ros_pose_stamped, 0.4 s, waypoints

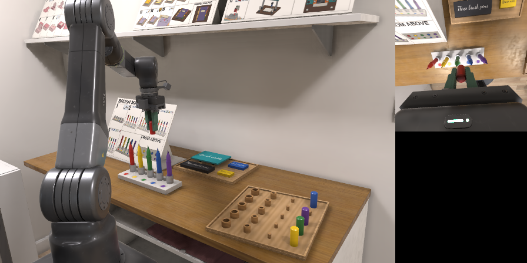R 539 270 222, 0 0 -100, 0 -100 0, 20. Base. Camera -267 -615 529, 74 61 -27, 63 -78 -4
pose: {position: {x: 0.5386, y: 0.2704, z: 0.2223}, orientation: {x: 1.000, y: 0.002, z: 0.000, w: 0.002}}
gripper: {position: 0.0198}
base: {forward: 0.0000, left: 0.0000, turn_left: 0.000}

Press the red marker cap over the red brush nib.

pose: {position: {x: 0.5239, y: 0.3839, z: 0.2075}, orientation: {x: 1.000, y: 0.003, z: -0.001, w: -0.001}}
gripper: {position: 0.0003}
